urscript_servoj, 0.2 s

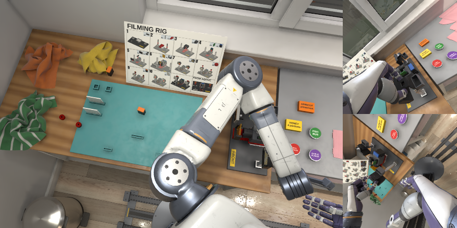R joints 39 64 -60 111 -58 65 -100, 365 -131 278, -47 88 4, 19 15 -97, 96, tips 15 -12 123, 21 106 124, 4 106 125, -13 107 122, -28 104 102. L joints 80 16 -104 124 51 -113 145, 398 48 235, 1 0 -100, -80 -61 -1, 12, tips 16 -28 124, 15 -65 125, 7 -45 62, -10 -43 56, -22 -42 51. Torso joints 904. Base. Camera 38 188 1139, 21 23 -95, 74 -68 0
servoj([0.6796, 1.1239, -1.0422, 1.9374, -1.0122, 1.1322, -1.7457]) # right
rq_move(0) # right
set_thumb([0.015, -0.012, 0.123]) # right
set_index([0.021, 0.106, 0.124]) # right
set_middle([0.004, 0.106, 0.125]) # right
set_ring([-0.013, 0.107, 0.122]) # right
set_little([-0.028, 0.104, 0.102]) # right
servoj([1.3945, 0.2810, -1.8179, 2.1651, 0.8956, -1.9711, 2.5316]) # left
rq_move(223) # left
set_thumb([0.016, -0.028, 0.124]) # left
set_index([0.015, -0.065, 0.125]) # left
set_middle([0.007, -0.045, 0.062]) # left
set_ring([-0.010, -0.043, 0.056]) # left
set_little([-0.022, -0.042, 0.051]) # left
set_torso([0.904])
set_base([0.000, 0.000, 0.0000])

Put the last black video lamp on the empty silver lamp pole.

servoj([0.6795, 1.1249, -1.0420, 1.9387, -1.0122, 1.1312, -1.7452]) # right
servoj([1.4098, 0.2665, -1.8631, 2.1501, 0.9051, -1.9290, 2.5583]) # left
rq_move(255) # left
set_thumb([0.018, -0.047, 0.119]) # left
set_index([0.018, -0.048, 0.119]) # left
set_ring([-0.010, -0.043, 0.055]) # left
set_little([-0.021, -0.042, 0.051]) # left
